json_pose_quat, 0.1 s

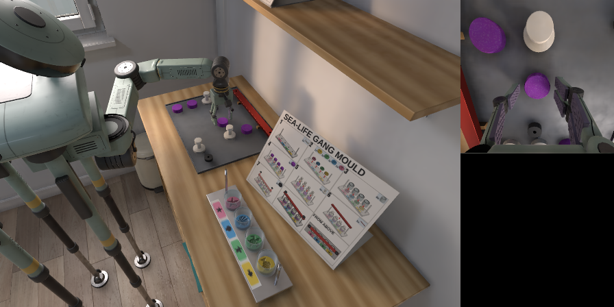R 675 189 41, 0 0 -100, -100 1 0, 64. Base. Camera 308 -755 853, 27 64 -72, 92 -40 -1
{"arm": {"position": [0.675, 0.189, 0.041], "rotation": [0.001, -0.703, 0.711, -0.001], "gripper": 0.064}, "base": [0.000, 0.000, 0.000]}

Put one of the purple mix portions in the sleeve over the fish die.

{"arm": {"position": [0.675, 0.188, 0.037], "gripper": 0.042}}
